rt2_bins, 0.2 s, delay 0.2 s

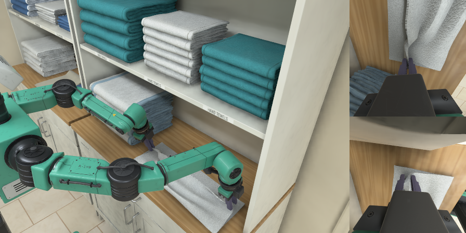R 542 -554 38, 27 0 -96, -96 -4 -27, 17. L 534 -125 40, 34 5 -94, -92 -16 -34, 4. Camera -37 -865 810, 58 60 -55, 72 -69 0

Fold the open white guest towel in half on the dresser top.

0 129 128 132 129 129 128 90 129 128 131 127 127 128 91
